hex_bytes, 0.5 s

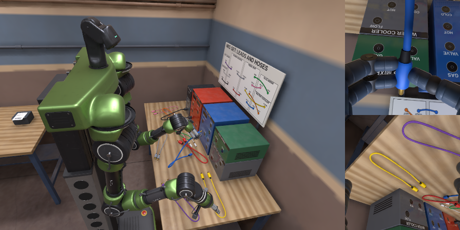R 182 838 483, 17 93 34, -89 0 45, 126, tips 0 -75 145, 12 74 147, -12 74 147. L 194 741 881, 68 72 11, -17 1 99, 10, tips 0 14 127, 12 -13 130, -12 -12 130. Base. Camera 1061, 2 56 83, 100 -4 0

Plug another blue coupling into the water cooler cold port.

80080080080080080000080080080080080080080080080099399EAEC7CBA497CDFFF800800800800800800800800800800800800
